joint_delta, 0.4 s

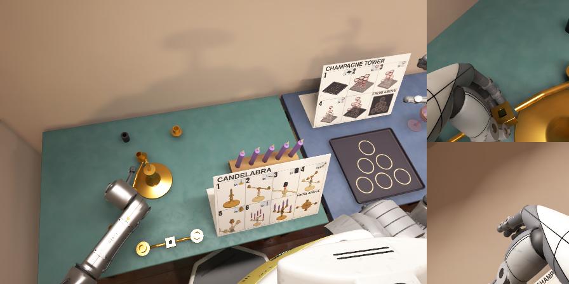R joints -17 37 79 116 -84 62 -138, 316 -592 559, 86 50 -11, 51 -80 30, 104, tips 9 -10 133, 25 112 135, 7 113 135, -11 113 131. L joints 31 47 -60 105 29 -76 117, 588 232 27, -5 -39 -92, -64 -70 33, 31, tips 15 -27 134, 26 -74 136, 7 -74 136, -11 -44 72. Torso joints 857. Base. Camera 185 170 1123, 36 -28 -89, -50 -86 7

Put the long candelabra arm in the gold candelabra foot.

L500500501500504501499483t503467487i498517495m499517492r500500495 B500500500
